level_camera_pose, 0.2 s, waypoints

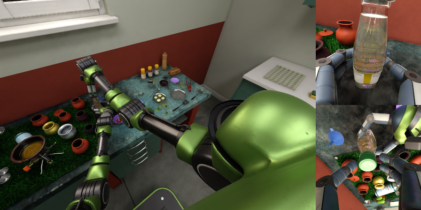R -425 522 582, -19 98 -11, 46 -1 -89, 44, tips 0 -32 145, 12 30 146, -12 30 146. L -426 635 584, -75 25 62, 64 0 77, 46, tips 0 31 145, 12 -32 146, -12 -32 146. Camera 701, 0 74 68, 100 0 0
R394630395481598489546499411044t500500500i500500500m500500500 L393659396425525562564500577046t500500500i500500500m500500500

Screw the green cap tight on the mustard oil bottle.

R393630396482597486564500423022t500511500i500489500m500488500 L393660396425525561563500577031t500476494i500521494m500521495
